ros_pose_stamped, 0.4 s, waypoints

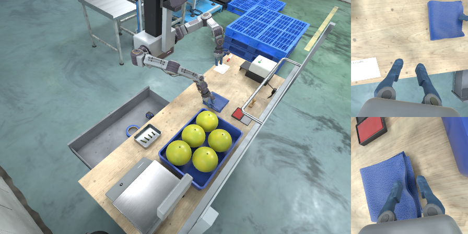R 569 12 942, 54 14 -83, -3 -98 -19, 30. L 426 294 1097, 33 -12 -94, -35 -94 0, 27. Base. Camera 928 -1013 2069, -34 52 -79, 78 62 7
right_pose: {position: {x: 0.5685, y: 0.0117, z: 0.9422}, orientation: {x: -0.955, y: 0.044, z: -0.281, w: 0.089}}
right_gripper: {position: 0.0302}
left_pose: {position: {x: 0.4261, y: 0.2942, z: 1.0972}, orientation: {x: 0.969, y: -0.175, z: 0.173, w: 0.031}}
left_gripper: {position: 0.0269}
base: {forward: 0.0000, left: 0.0000, turn_left: 0.000}

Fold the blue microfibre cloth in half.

right_pose: {position: {x: 0.5727, y: -0.0013, z: 0.9581}, orientation: {x: -0.959, y: 0.026, z: -0.184, w: 0.215}}
left_pose: {position: {x: 0.4260, y: 0.2941, z: 1.0969}, orientation: {x: 0.969, y: -0.175, z: 0.173, w: 0.031}}
base: {forward: 0.0000, left: 0.0001, turn_left: 0.000}
